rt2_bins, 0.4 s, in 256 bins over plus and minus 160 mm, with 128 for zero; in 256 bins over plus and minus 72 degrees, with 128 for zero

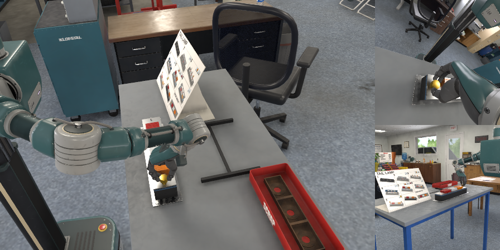R 508 -213 91, 0 0 -100, -96 29 0, 19, tips 15 31 123, 24 65 125, 6 65 125, -10 41 57, -21 40 52. Base. Camera 548 -891 828, 5 78 -62, 99 -11 -5

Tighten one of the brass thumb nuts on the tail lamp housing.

0 127 127 128 128 127 43 243 128 128 128 128 128 128 128 128 128 127 129 127 128 129 127 128 128 128
